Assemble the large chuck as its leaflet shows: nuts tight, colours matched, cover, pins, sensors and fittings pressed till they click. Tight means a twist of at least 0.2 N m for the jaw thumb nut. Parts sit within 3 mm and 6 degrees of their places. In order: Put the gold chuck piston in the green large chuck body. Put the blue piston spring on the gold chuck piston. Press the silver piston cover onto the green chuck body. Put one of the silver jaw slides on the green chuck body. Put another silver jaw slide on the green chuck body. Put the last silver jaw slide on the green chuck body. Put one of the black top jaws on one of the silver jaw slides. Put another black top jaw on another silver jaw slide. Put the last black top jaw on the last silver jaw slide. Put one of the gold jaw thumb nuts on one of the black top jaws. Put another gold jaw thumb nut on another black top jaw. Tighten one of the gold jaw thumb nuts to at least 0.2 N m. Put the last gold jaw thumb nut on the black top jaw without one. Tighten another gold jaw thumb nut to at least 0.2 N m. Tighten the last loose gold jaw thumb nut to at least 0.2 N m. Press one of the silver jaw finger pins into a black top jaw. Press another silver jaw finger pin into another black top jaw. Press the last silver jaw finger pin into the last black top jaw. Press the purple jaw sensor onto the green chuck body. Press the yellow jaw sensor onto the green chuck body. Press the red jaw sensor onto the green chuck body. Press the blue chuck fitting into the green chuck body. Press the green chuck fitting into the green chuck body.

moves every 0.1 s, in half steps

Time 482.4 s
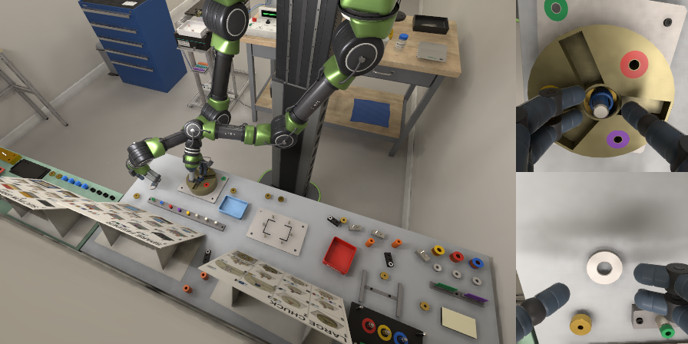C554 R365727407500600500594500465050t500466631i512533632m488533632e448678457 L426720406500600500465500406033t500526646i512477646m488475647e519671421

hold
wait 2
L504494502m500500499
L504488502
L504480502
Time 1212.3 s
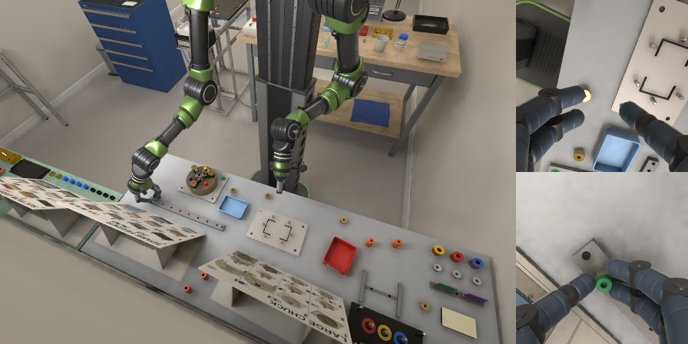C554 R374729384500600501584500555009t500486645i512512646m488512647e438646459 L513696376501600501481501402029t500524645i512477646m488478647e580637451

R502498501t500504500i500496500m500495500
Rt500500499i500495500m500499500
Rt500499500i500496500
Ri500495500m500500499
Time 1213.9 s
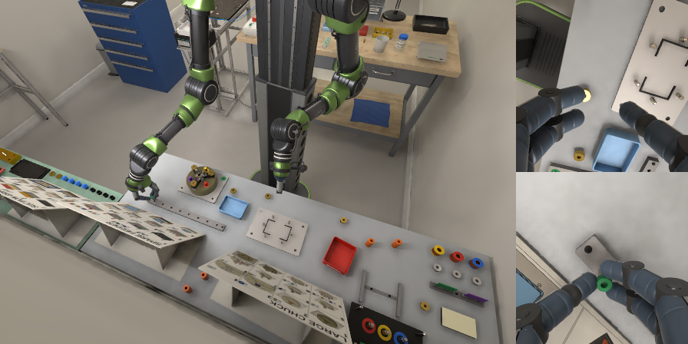C554 R374723384500600500584500555004t500488645i512507646m488510647e439646461 L513696376501600501481501402029t500524645i512477646m488478647e580637451

R536458513
R541456515
R543456516
R542456518
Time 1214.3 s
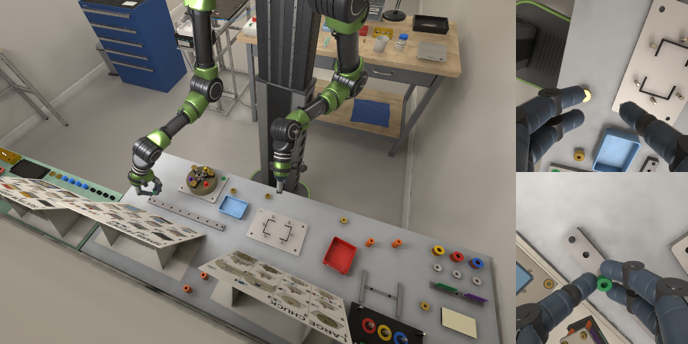C554 R380716386500600500584500555004t500488645i512507646m488510647e444648466 L513696376501600501481501402029t500524645i512477646m488478647e580637451

R549458519499498497500
R556462522499494497500
R564466524501492498500
R569468526501490498500
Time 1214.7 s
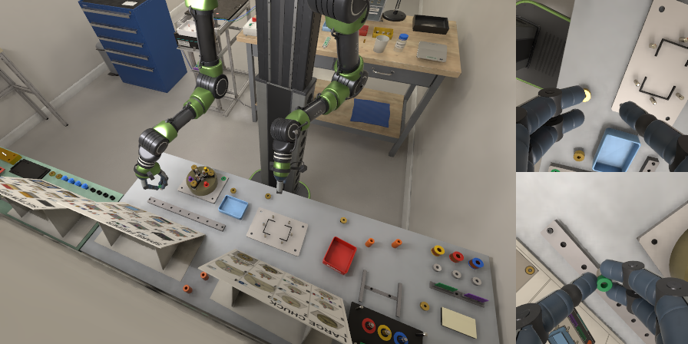C554 R388710390501600500582499557004t500488645i512507646m488510647e449649473 L513696376501600501481501402029t500524645i512477646m488478647e580637451

R571468527500488500500
R571470527500488500500
R571470527500488500500
R570470525501488498500
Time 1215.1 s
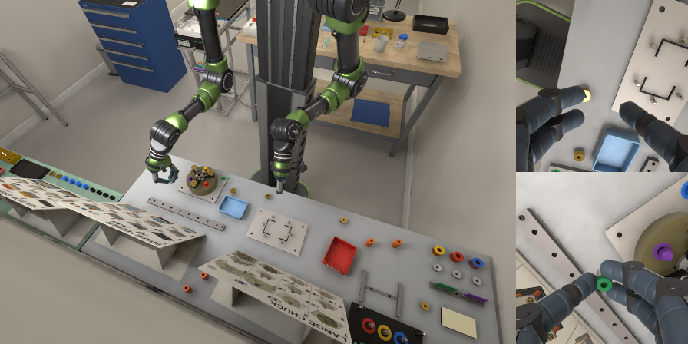C554 R400705394500600500578500562004t500488645i512507646m488510647e454649481 L513696376501600501481501402029t500524645i512477646m488478647e580637451

R574474526501484498500
R579484529501480498500
R585492532501476498500
R588498533501472498500i500499500m500496498
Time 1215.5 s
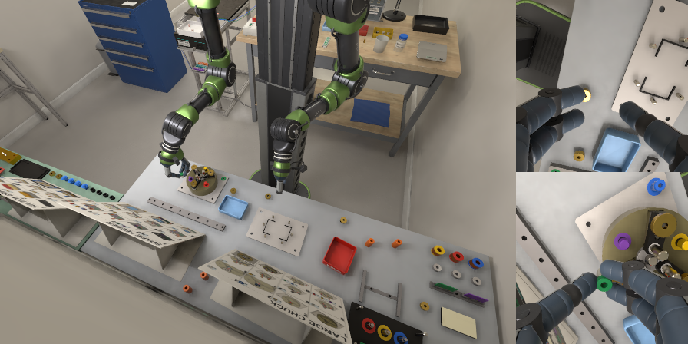C554 R413702398501600501572499570003t500488645i512507646m488510647e457648491 L513696376501600501481501402029t500524645i512477646m488478647e580637451

R589500531500472500500
R589502531498470499500
R589502531498472499500
R589500531499472497500t500504499m500496499
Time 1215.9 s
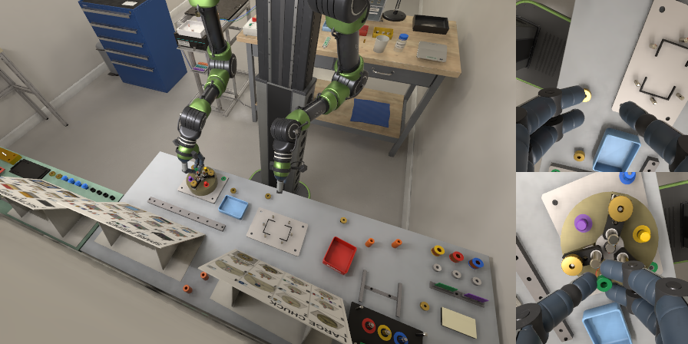C554 R428702403500600500559499581003t500488645i512507646m488510646e457645502 L513696376501600501481501402029t500524645i512477646m488478647e580637451

R584506529501472498500
R572516526501474498500
R561526520501476498500
R552530516499478497500
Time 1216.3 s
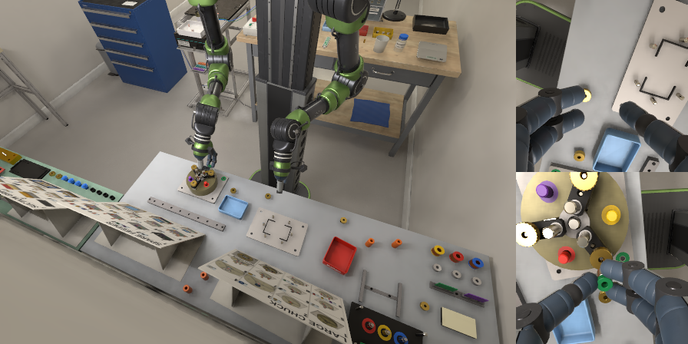C554 R440704408500600501546499589003t500488645i512507646m488510647e454643509 L513696376501600501481501402029t500524645i512477646m488478647e580637451

R550532515499478497500
R550532517500478500500
R542534514500480500500
R526540510500482500500
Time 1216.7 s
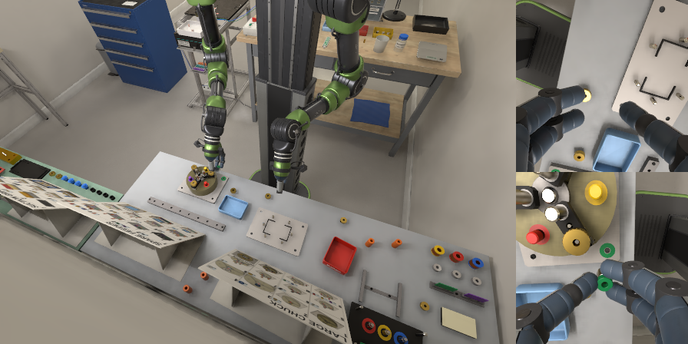C554 R449709410500600501534499594003t500489645i512507646m488510647e450642512 L513696376501600501481501402029t500524645i512477646m488478647e580637451

R510548507501486498500
R500550504499488497500
R497546501498490499500
R497538501498492499500
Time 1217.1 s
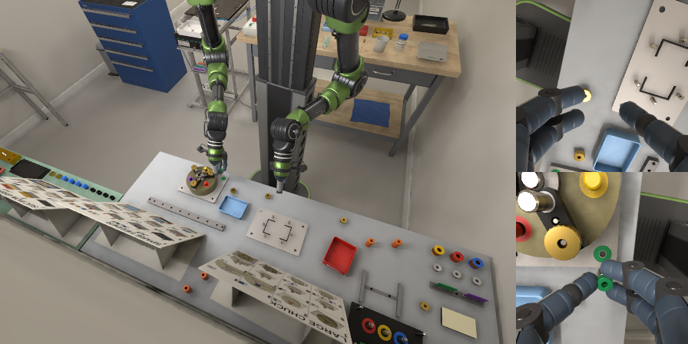C554 R450717411501600501527499596003t500489645i512507646m488510647e450642512 L513696376501600501481501402029t500524645i512477646m488478647e580637451

R499532502500494500500
R499528502500496500500
R499522502
hold
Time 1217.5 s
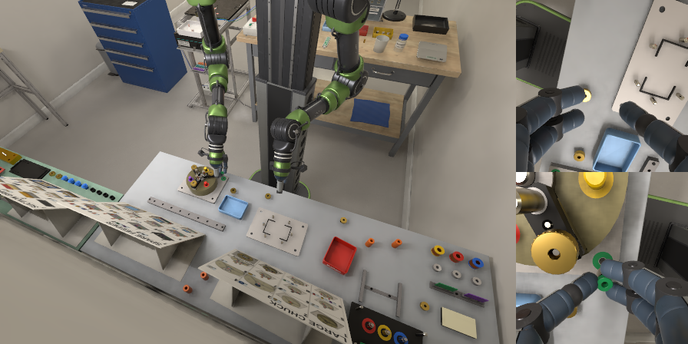C554 R449722411501600501524499597003t500489645i512507646m488510647e451643511 L513696376501600501481501402029t500524645i512477646m488478647e580637451

R500506500
hold
hold
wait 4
R498500499
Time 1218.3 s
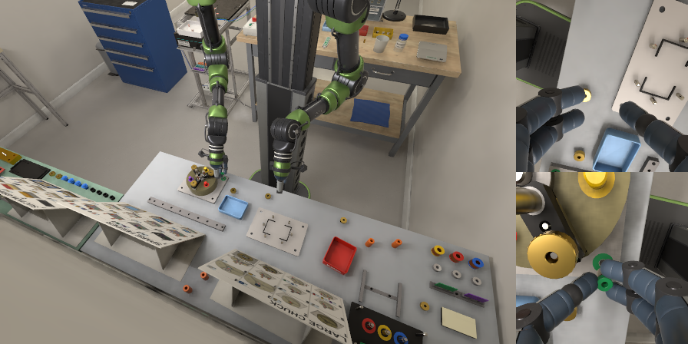C554 R449723411501600501524499597003t500489645i512507646m488510647e451643511 L513696376501600501481501402029t500524645i512477646m488478647e580637451

hold
hold
hold
R502504501
R502510501
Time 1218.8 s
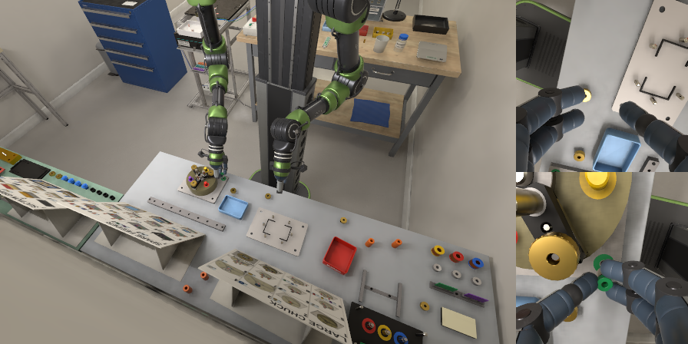C554 R449723411501600501524499597003t500489645i512507646m488510647e451643510 L513696376501600501481501402029t500524645i512477646m488478647e580637451

R502514501
R502514501
R500514500
R500512500
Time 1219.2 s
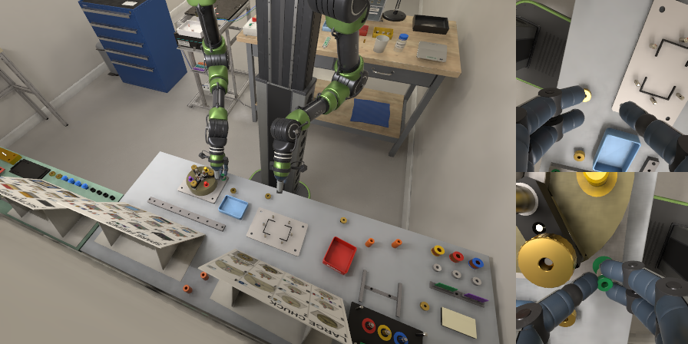C554 R449726411501600501524499597003t500489645i512507646m488510647e451643510 L513696376501600501481501402029t500524645i512477646m488478647e580637451

hold
hold
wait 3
R501502503
hold
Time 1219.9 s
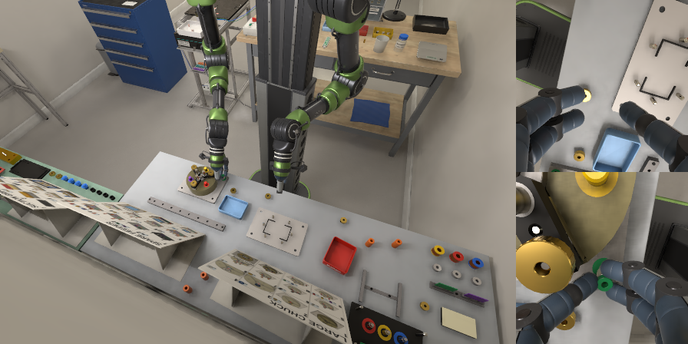C554 R449727411501600501524499597003t500489645i512507646m488510647e451643509 L513696376501600501481501402029t500524645i512477646m488478647e580637451

R502504501
R502504501
hold
R500504500
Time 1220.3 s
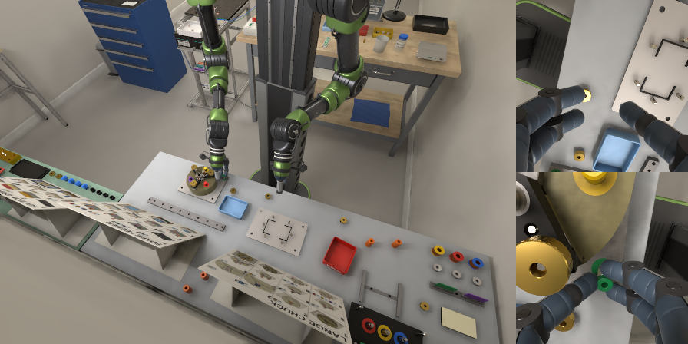C554 R450727411501600501524499597003t500489645i512507646m488510647e451643509 L513696376501600501481501402029t500524645i512477646m488478647e580637451

R500504500
R500506500
hold
R500504500
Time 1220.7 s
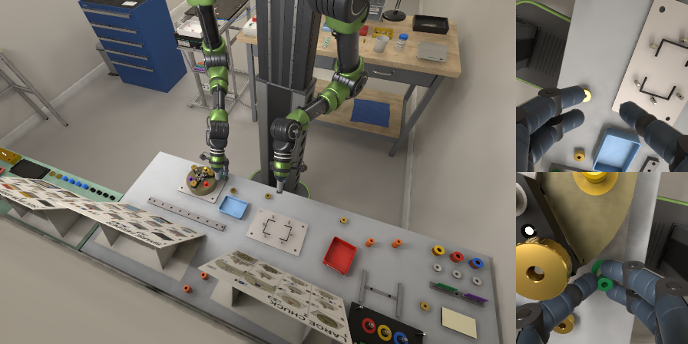C554 R450728411501600501524499597003t500489645i512507646m488510647e451643509 L513696376501600501481501402029t500524645i512477646m488478647e580637451

hold
R502504501
R502502501
hold
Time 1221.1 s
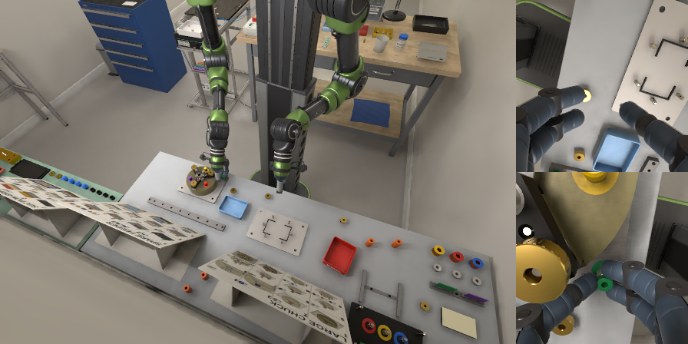C554 R450729411501600501524499597003t500489645i512507646m488510647e451643509 L513696376501600501481501402029t500524645i512477646m488478647e580637451

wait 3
Rt500501499i500499500m500498499
Rt500501500i500499500m500499500
Rt500498500i500502500m500502500
Rt500497500i500503500m500503500
